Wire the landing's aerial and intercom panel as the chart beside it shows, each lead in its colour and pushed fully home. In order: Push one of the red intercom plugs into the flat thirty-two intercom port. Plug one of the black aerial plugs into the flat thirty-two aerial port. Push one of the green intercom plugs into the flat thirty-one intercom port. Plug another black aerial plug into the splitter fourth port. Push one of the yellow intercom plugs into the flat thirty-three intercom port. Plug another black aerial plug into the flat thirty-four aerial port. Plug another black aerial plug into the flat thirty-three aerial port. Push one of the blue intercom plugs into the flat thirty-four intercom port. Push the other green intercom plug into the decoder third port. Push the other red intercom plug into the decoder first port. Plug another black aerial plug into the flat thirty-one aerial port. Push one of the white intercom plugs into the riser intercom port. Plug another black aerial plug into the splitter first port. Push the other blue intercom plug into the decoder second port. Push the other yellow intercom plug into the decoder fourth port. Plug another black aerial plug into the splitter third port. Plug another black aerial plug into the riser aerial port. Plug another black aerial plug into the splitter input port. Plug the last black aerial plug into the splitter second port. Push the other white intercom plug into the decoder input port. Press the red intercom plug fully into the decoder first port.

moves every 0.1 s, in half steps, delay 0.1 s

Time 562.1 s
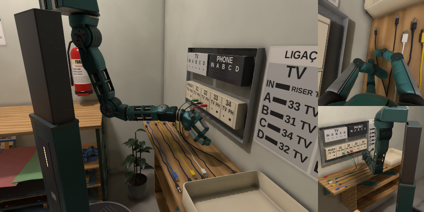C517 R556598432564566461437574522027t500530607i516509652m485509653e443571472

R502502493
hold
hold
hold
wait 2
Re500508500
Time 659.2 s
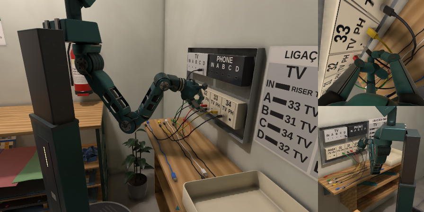C517 R553568462560578517425562479016t500530607i509505651m492505651e468587461

R507498502
R508500504
R510500503
R510500503
R508500501
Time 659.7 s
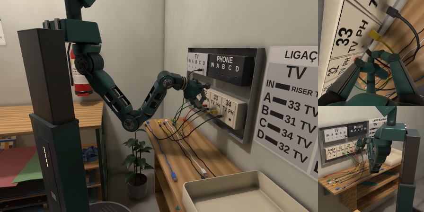C517 R556569463559580516423561479017t500530607i509505651m492505651e470585462

R508500504
R508500504
hold
hold
hold
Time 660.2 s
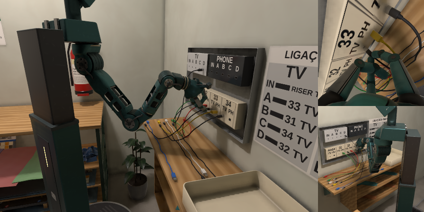C517 R556568463559580516423561479017t500530607i509505651m492505650e470585462

hold
hold
hold
hold
hold
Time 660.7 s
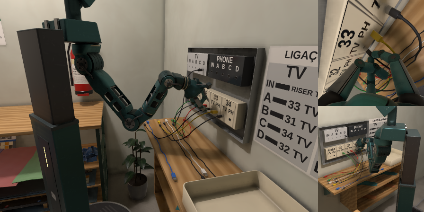C517 R556568463559580516423561479017t500530607i509505651m492505650e470585462

R511504502
R515504504
R519502506
R522502506
R522504506
